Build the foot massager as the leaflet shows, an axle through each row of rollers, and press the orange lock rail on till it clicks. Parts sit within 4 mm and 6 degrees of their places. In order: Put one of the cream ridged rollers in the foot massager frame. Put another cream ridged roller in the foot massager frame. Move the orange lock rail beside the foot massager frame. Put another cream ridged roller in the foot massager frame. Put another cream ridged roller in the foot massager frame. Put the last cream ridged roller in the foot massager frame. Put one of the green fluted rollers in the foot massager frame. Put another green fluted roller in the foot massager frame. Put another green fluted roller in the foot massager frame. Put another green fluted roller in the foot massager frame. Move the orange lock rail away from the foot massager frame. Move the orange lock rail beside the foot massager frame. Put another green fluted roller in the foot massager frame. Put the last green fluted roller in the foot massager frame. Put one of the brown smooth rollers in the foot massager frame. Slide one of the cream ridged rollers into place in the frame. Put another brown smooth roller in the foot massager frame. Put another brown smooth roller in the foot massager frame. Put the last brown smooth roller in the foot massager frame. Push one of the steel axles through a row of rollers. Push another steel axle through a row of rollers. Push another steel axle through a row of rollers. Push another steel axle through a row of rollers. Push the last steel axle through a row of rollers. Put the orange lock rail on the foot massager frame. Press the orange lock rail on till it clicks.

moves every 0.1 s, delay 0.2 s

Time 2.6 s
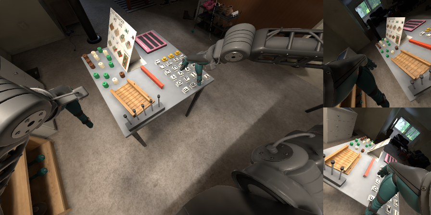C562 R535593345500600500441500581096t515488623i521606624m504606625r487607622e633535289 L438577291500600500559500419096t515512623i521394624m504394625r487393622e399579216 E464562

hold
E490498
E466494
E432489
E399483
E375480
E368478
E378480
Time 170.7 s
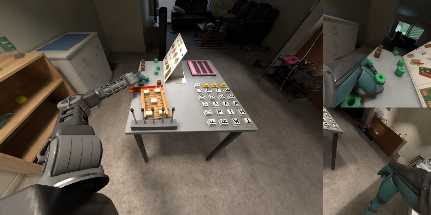C549 R601599178500600500590500544096t515488623i521606624m504606625r487607622e528541092 L470633451566561543554500416017t515476624i515431626m507456567r490459559e399597335 E563549

L501475497e497500498
L501468495e495498497
L501464491499501502500m500499499r500499499e495495498
L504465486497502505500e496494499
L507473479494504509500
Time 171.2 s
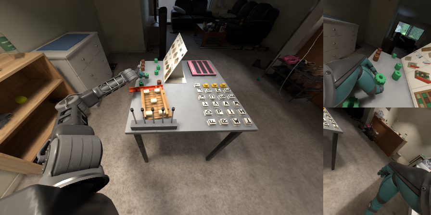C549 R601599178500600500590500544096t515488623i521606624m504606625r487607622e528541092 L471621449566562543554500416017t515476624i515431625m507456563r490458557e397596334 E563549

L510483473492506513500
L511491469490507515500
L512495469490507515500
L512496470490507515500
L512497470490507515500
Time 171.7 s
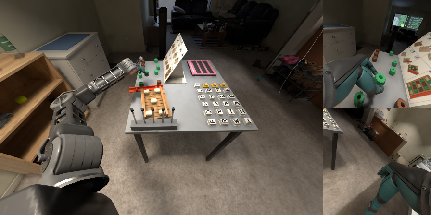C549 R601598178500600500590500544096t515488623i521606624m504606625r487607622e528540092 L473612437557576532548500412018t515476624i515431625m507455563r490457556e396592335 E563549

L511497470490507515500e507491508
L510496471490507515500t500486496r500499500e509492508
L510497471490507516500e510490509
L511497471490507515500
L511498471490507515500
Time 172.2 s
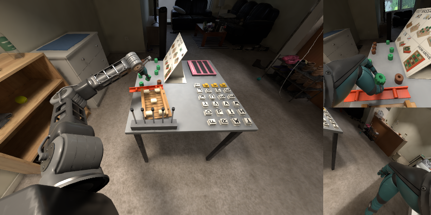C549 R601598178500600500590500544096t515488623i521606624m504606625r487607622e528540092 L478611421537592512538497407018t515476624i515431625m507455563r490457556e398587338 E563549

L512496471490507515500
L513497471490507516500
L514498471491506516500
L513498471491506515500
L513498470490507515500
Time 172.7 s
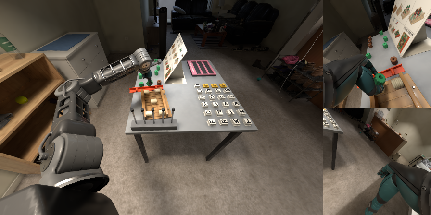C549 R601599178500600500590500544096t515488623i521606624m504606625r487607622e528541092 L482610405511599493528490404018t515476624i515432625m507455563r490456556e405580343 E563549

L512498470490507515500
L512498469490507515500
L511498469490506515500
L511499470490506515500
L510500477492505511500
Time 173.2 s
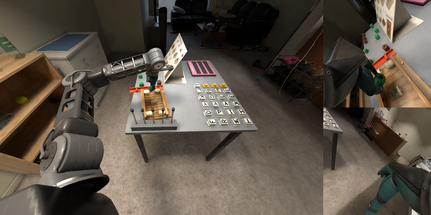C549 R601599178500600500590500544096t515488623i521606624m504606625r487607622e528541092 L487609389482596478520482404018t515476624i515432625m507455563r490456556e415572349 E563549

Re499500500 L507500485495503507500e512484503
L503499491497502505500e507484501
L501497492497502505500e506484500
L502499491497502505500e508487501
L504501491497502504500e508489501
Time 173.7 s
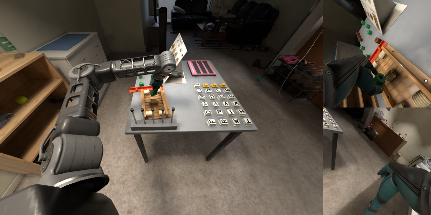C549 R600599178500600500590500544096t515488623i521606624m504606625r487607622e528540092 L490609378464588470517474405018t515476624i515432625m507455563r490456556e423565351 E563549

L505501487496502505500e510485501
L507502479494504509500e518479500
L508506472493505512500e524476500
L508512471494504510500e521485501
L506518473496502506500e515496502
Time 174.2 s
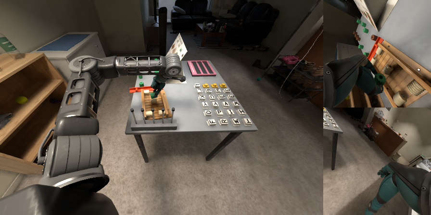C549 R600599178500600500590500544096t515488623i521606624m504606625r487607622e528541092 L492609371453581466516470406018t515476624i515432625m507455563r490456556e428558351 E563549

L503522477e508506503
L501521482e504511503
L501518486499500500500e501512503
L501514490e501511502
L501507494
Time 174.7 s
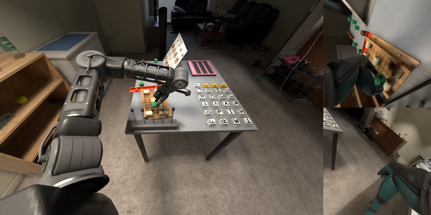C549 R601599178500600500590500544096t515488623i521606624m504606625r487607622e528540092 L494617358444574464515466407018t515476624i515432625m507455563r490456556e435555352 E563549

L500502498
hold
hold
hold
L500502500
L500505500
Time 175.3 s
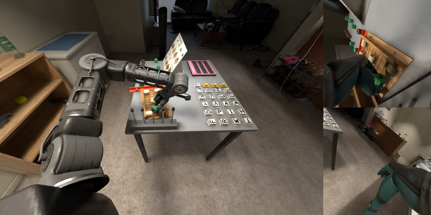C549 R601599178500600500590500544096t515488623i521606624m504606625r487607622e528540092 L494620355443574463515465407018t515476624i515432625m507455563r490456556e436558353 E563549

L500506500
L500505500
L500505500
L500506500
L500506500
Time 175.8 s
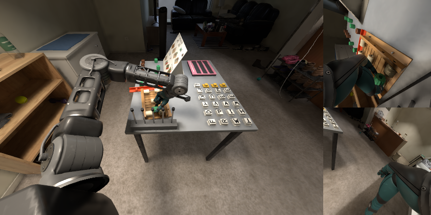C549 R601599178500600500590500544096t515488623i521606624m504606625r487607622e528540092 L494622355443574463515465407018t515476624i515432625m507455563r490456556e436558353 E563549

L501505500
L501505500
L501506500
L500506500
L500506501
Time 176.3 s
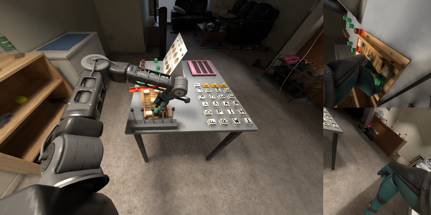C549 R601599178500600500590500544096t515488623i521606624m504606625r487607622e528540092 L494625355443574463515465407018t515476624i515432625m507455563r490456556e437559353 E563549

L500505501e499506501
L500505500e499507501
L500504500
L500503500
L500502500
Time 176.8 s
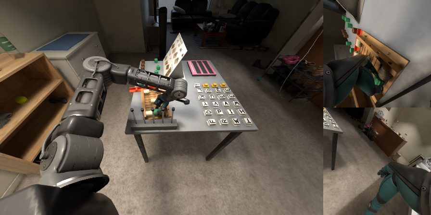C549 R601599178500600500590500544096t515488623i521606624m504606625r487607622e528540092 L494628356443574463515465407018t515476624i515432625m507455563r490456556e437561353 E563549

L499503499
L499503499
L500502500
L501502501
L501502500
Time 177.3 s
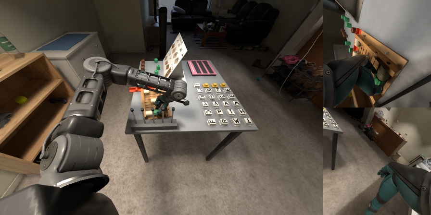C549 R601599178500600500590500544096t515488623i521606624m504606625r487607622e528540092 L494629355443574463515465407018t515476624i515432625m507455563r490456556e437561353 E563549

L500502500
L500502500
hold
L500501500
hold
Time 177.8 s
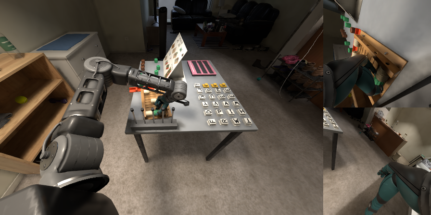C549 R601599178500600500590500544096t515488623i521606624m504606625r487607622e528540092 L494630356443574463515465407018t514476624i515432625m507455563r490456556e437561354 E563549

hold
Lt501491499i502509498
Lt500498500i500502500
Lt500502500i500498500
Lt500503500i499496500
Lt500505500i500494500m500500501r500501501
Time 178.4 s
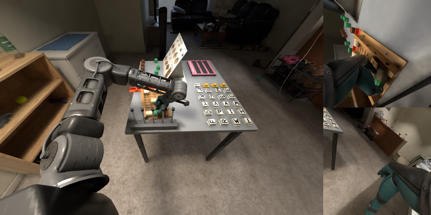C549 R601599178500600500590500544096t515488623i521606624m504606625r487607622e528540092 L494630356443574463515465407019t514478624i515431626m507455563r490456556e437561353 E563549

Lt501505500i500494500m500501506r500502505
Lt501502500i501497500m500502507r500503506
Li501497500m500501507r500502507
Lm499500506r500501505
L500500500i500497500r500500504
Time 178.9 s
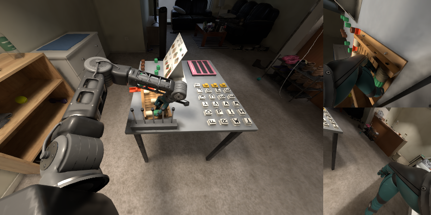C549 R601599178500600500590500544096t515488623i521606624m504606625r487607622e528540092 L494631356443574463515465407026t514482624i515426625m507457570r490459562e437561354 E563549

Li500496500
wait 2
L501493502m500500501
L503485504i500496501
L504477505i500500501
L504474506501500499500i500502500
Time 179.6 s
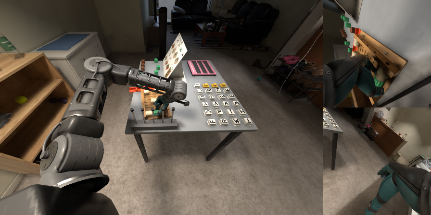C549 R601599178500600500590500544096t515488623i521606624m504606625r487607622e528540092 L494630356443574463515465407027t515482624i515423625m506457574r490459566e437561354 E563549

L500472512504498496500e491495498
L496473520506496493500e482496497
L490479525508494490500e474505496
L486488526510492488500e469516495
L483493525511492487500e466524494
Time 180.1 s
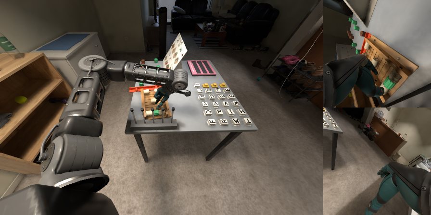C549 R601599178500600500590500544096t515488623i521606624m504606625r487607622e528540092 L495617361449579465516469406027t515482624i515424625m506457574r490459566e433559353 E563549

L483493525511492487500
L484493526511492487500
L485494526511492487500
Re500500500 L484493525511492487500e475521489
L483493525511492487500t501501500i500499500e476518488
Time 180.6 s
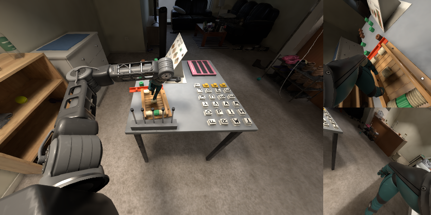C549 R601599178500600500590500544096t515488623i521606624m504606625r487607622e528540092 L489613375473593475523481405027t515482624i515424625m506457574r490459566e418570350 E563549

L482493527511492487500e477518487
L484492527511492486500t500501500e480520487
L485494526511492487500e482519487
L485495525511492487500
L485495525511492487500
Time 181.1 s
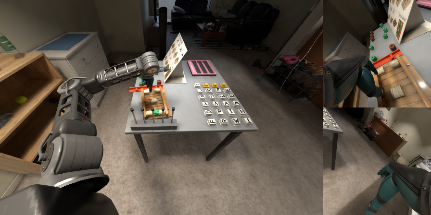C549 R601598178500600500590500544096t515488623i521606624m504606625r487607622e528540092 L481608391501600493535492407028t515483624i515423625m506457574r490459566e404582343 E563549

L485494525511492487500
L484495525511492487500
L483498527511492487500e488520485
L481502530511492486500
L481505534511492486500
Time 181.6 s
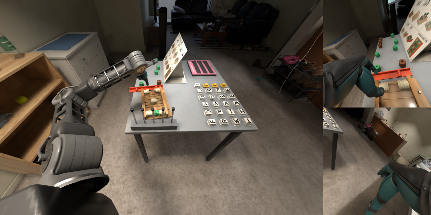C549 R601598178500600500590500544096t515488623i521606624m504606625r487607622e528540092 L475606403522597510546499411028t515483624i515423625m506457574r490459566e398589337 E563549

L480509537511492487500
L479512539510492488500e495514489
L480515539510493489500e498514492
L481517539509493489500e500512495
L481517540509494490500e502509498
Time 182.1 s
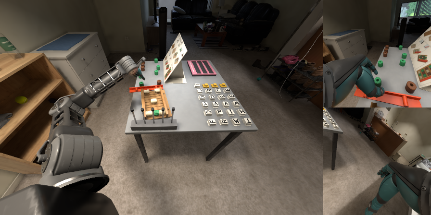C549 R601599178500600500590500544096t515488623i521606624m504606625r487607622e528540092 L465609424542584533559502419028t515483624i515423625m506457574r490459566e393598330 E563549

L481516541508494490500e504506501
L482517542508494490500e507504503
L484517542509494490500e509504506
L485517539509494490500e510503508
L486519535507494491500e511503509
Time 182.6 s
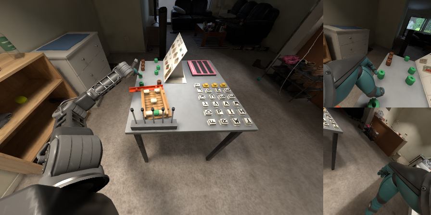C549 R601599178500600500590500544096t515488623i521606624m504606625r487607622e528540092 L457617443551572547567502426028t515483624i515423625m506457574r490459566e395601330 E563549

L492519527505496494500
L500520518503498497500
L505520511
L506518507501499499500
L505514505
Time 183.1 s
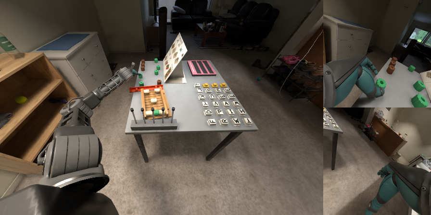C549 R601598178500600500590500544096t515488623i521606624m504606625r487607622e528540092 L453627460556559558572500431028t515483624i515423625m506457574r490459566e401601335 E563549

L504510504
L502506503
hold
hold
hold
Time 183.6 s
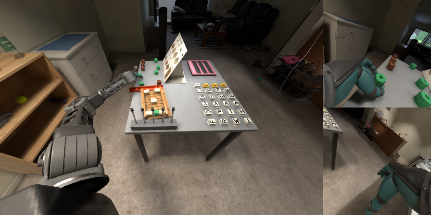C549 R601598178500600500590500544096t515488623i521606624m504606625r487607622e528540092 L455632462556558559573500432028t515483624i515423625m506457574r490459566e403601336 E563549

Lt500495500i500505500
hold
Li500505500
Lt500496500i500505500
Li500505500
Lt500497500i500505500
Lt500499500i500502500
